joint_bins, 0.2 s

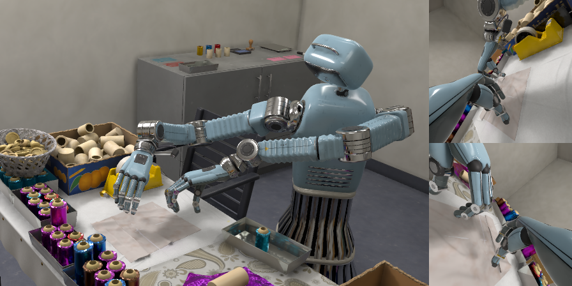R joints -18 56 54 101 80 -58 -29, 426 -601 56, 10 -18 -98, 100 3 9, 43, tips 16 60 128, 25 119 128, 6 119 127, -11 121 123, -28 123 106. L joints 117 -5 -86 72 57 -33 39, 411 -444 58, 19 -5 -98, -15 99 -8, 44, tips 16 -59 128, 25 -119 127, 6 -119 127, -11 -121 123, -27 -123 106. Torso joints 205. Camera 1792 -282 807, -93 -6 -36, -9 99 6

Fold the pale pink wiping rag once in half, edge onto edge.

116 119 136 150 104 126 173 104 128 128 128 128 128 128 128 128 128 128 128 128 128 128 128 128 127 131 128 118 112 160 104 128 128 128 128 128 128 128 127 128 128 128 128 128 128 128 128
